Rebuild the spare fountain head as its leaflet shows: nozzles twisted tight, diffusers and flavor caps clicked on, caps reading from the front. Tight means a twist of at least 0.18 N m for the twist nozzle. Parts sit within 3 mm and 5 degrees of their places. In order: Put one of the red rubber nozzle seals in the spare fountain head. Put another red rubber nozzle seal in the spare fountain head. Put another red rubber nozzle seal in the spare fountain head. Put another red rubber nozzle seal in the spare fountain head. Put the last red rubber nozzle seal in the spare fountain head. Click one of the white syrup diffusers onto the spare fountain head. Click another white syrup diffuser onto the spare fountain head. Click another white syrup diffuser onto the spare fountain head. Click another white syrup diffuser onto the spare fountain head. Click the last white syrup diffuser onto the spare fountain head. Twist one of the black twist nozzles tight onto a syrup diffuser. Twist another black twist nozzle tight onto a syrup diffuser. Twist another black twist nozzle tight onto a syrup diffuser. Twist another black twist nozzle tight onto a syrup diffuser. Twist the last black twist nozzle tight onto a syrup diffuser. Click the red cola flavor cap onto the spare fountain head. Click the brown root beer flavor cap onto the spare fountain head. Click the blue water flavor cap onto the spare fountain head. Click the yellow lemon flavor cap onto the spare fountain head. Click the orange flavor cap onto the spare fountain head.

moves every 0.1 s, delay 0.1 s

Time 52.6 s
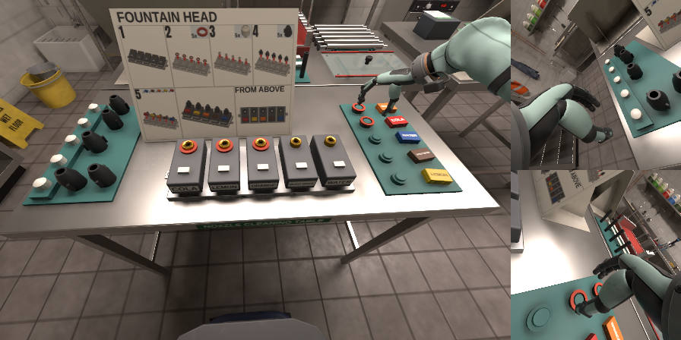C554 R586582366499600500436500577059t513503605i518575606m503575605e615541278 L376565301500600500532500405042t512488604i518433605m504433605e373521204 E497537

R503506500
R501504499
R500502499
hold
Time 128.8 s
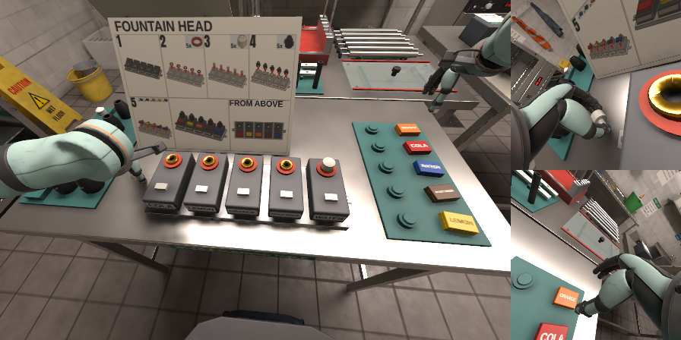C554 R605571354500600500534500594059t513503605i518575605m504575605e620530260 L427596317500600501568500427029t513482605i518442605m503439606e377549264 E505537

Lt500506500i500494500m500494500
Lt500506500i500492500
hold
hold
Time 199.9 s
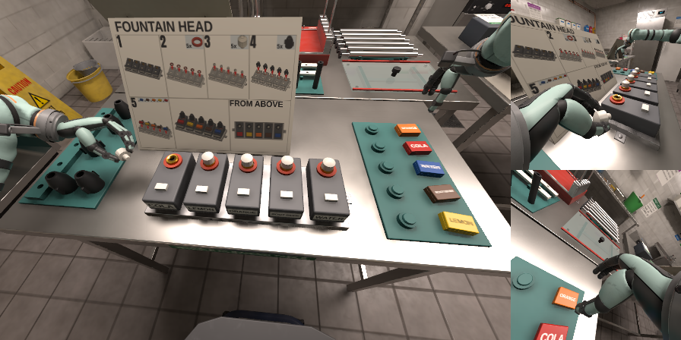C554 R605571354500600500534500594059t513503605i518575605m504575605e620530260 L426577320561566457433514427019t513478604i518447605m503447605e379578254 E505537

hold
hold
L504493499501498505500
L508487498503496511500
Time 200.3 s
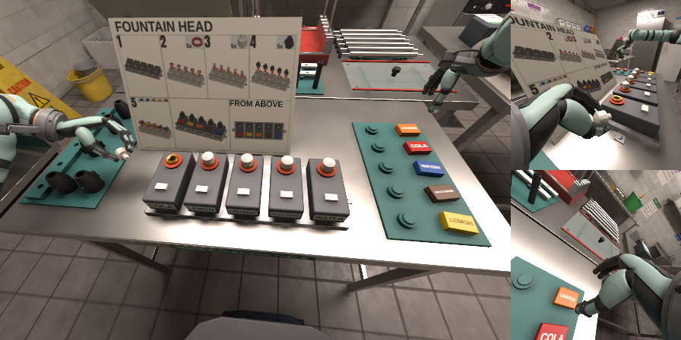C554 R605571354500600500534500594059t513503605i518575605m504575605e620530260 L426577320561567457434514427019t513479604i518447605m503448606e378577254 E505537

L511488498505495516500
L512492498506495519500
L513495497507494520500e497487503
L513496497508494520500e498488504
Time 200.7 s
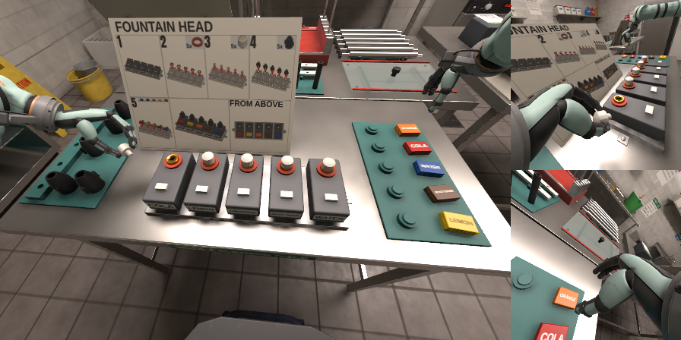C554 R605571354500600500534500594059t513503605i518575605m504575605e620530260 L430574320544583467437503422018t512479604i518447605m503448606e376571255 E505537

L513496498508494519500
L514496498508494519500
L514497497508494519500
L513497497508493518500
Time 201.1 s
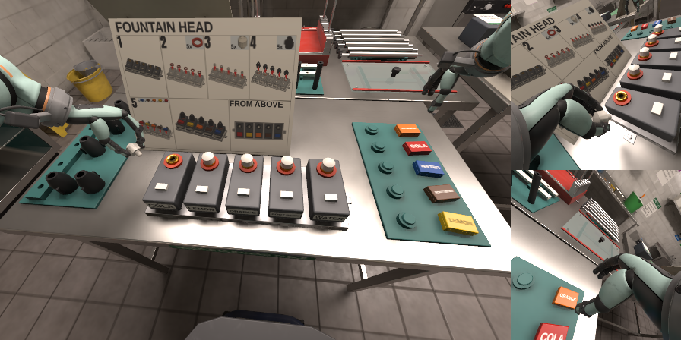C554 R605572354500600500534500594059t513503605i518575605m504575605e620530260 L436574320519596481445494417018t512479604i518447605m503448606e375562257 E505537

L513497497508493518500e504482514
L514498497508493518500e508483519
L514499498508492518500e510482522
L514499498508492518500e514484526
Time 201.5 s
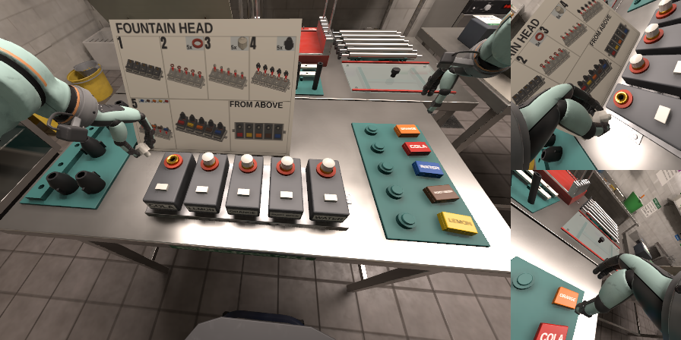C554 R605572354500600500534500594059t513503605i518575605m504575605e620530261 L441574320492599493457490410018t512479604i518447605m503448606e377553264 E505537

L514498498509492518500e520486530
L514498498509491518500e523486532
L513499497508490518500e528483533
L514499497508489519500e534479535
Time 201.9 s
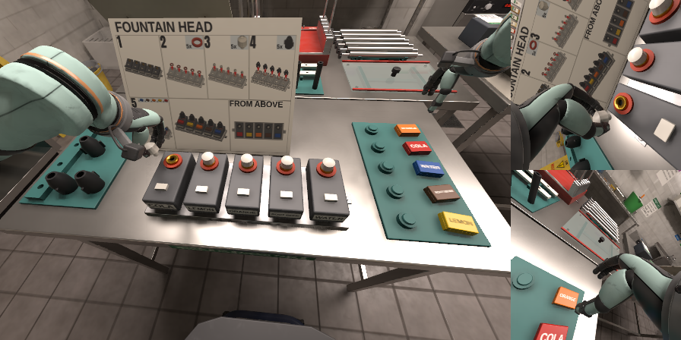C554 R605572354500600500534500594059t513503605i518575605m504575605e620530260 L446574319465594503473492404018t512478604i518447605m503448606e386545277 E505537

L516499498508488518500e538470534
L515500499507489517500e542462529
L512500499505493511500e532468518
L509500498503496505500e520481510
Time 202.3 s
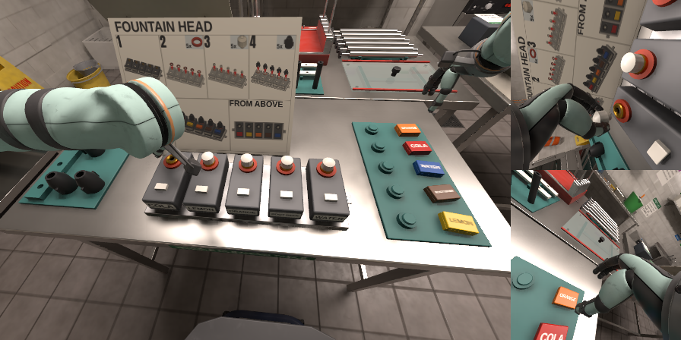C554 R604572354500600500534500594059t513503605i518575605m504575605e620530260 L451574319441581505490498401018t512478604i518447605m503448606e401530289 E505537

L504501498e510494505
L501501499e504499502
L500501499
hold
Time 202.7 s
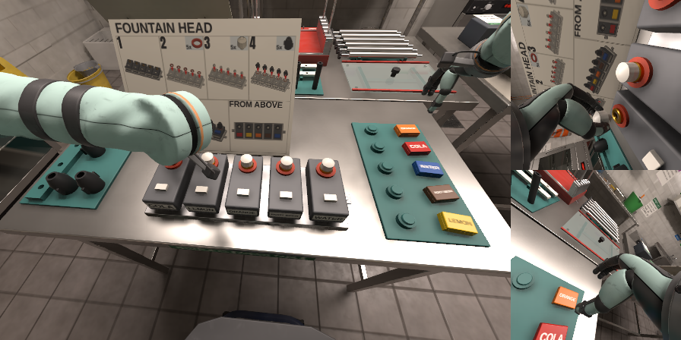C554 R605572354500600500534500594059t513503605i518575605m504575605e620530260 L453575320439579505492500400018t512478604i518447605m503448606e404528290 E505537

hold
L499498498500500497500
L498498497501500494500
L497499498501500493500e490503494
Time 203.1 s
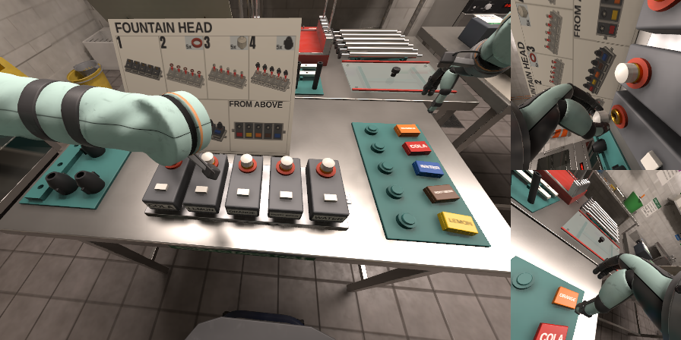C554 R604572354500600500534500594059t513503605i518575605m504575605e620530260 L453575319441581505492500400018t512478604i518447605m503448606e402529289 E505537

L497500498501500495500
L499502498500500497500
L500504499
L500504499
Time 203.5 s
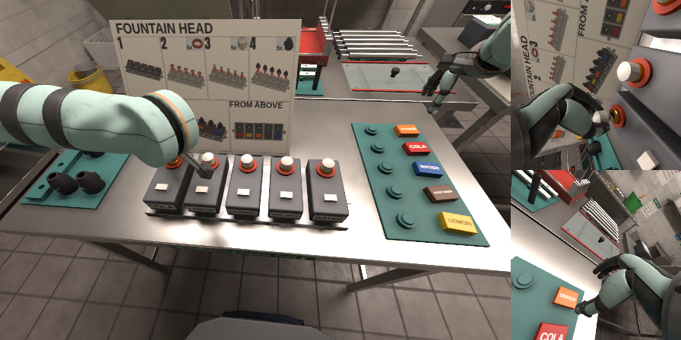C554 R605572354500600500534500594059t513503605i518575605m504575605e620530261 L453577319447584505492501400018t512478604i518447605m503448606e400530288 E505537

L500504499t502489498m500505498
L500503499
L499502498
hold
